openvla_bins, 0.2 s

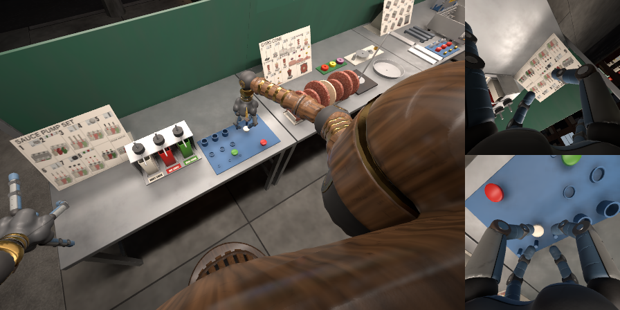R 68 -185 1132, -1 52 85, -70 -61 37, 53, tips 0 -37 179, 37 0 179, 0 36 179, -37 0 179. L -642 192 690, -38 -22 90, -86 43 -26, 57, tips 0 39 179, 146 0 158, 0 -38 179, -145 0 158. Base. Camera 1773, 0 -52 -86

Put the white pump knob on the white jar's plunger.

136 132 142 128 127 125 70 128 128 128 128 128 128 128 128 128 128 128 128 128 128 128 128 128 128 75 128 128 128 128 128 128 128 128 128 128 128 128 128 128 128
